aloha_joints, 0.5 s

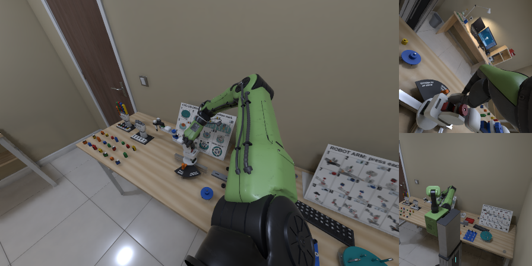R joints -48 114 71 65 31, 449 -470 200, 35 8 -93, -5 100 7, 0, tips 15 39 124, 17 55 125, 6 46 62, -10 43 56. Torso joints 726. Base. Head -55 38. Camera 99 -71 694, 45 -65 -62, -82 -57 0
[-0.829, 1.984, 1.245, 1.139, 0.541, 0.00, 0.015, 0.039, 0.124, 0.017, 0.055, 0.125, 0.006, 0.046, 0.062, -0.010, 0.043, 0.056, 0.726, 0.000, 0.000, 0.000, -0.961, 0.663]

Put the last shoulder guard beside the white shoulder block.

[-0.828, 1.986, 1.244, 1.139, 0.544, 0.00, 0.016, 0.049, 0.121, 0.018, 0.044, 0.121, 0.006, 0.045, 0.062, -0.010, 0.043, 0.056, 0.711, 0.000, 0.000, 0.000, -0.958, 0.662]
